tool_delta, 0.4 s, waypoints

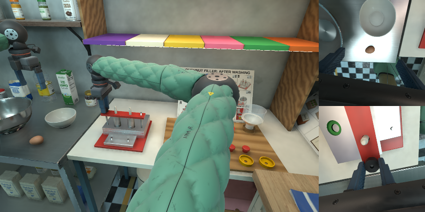R -256 402 691, 0 100 0, -15 0 -99, 28. L -555 280 689, 0 100 0, 95 0 -32, 110. Base. Camera 551, 0 49 87, 100 -1 0

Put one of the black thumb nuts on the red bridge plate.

R499501501500500487511 L500500500 B500500500
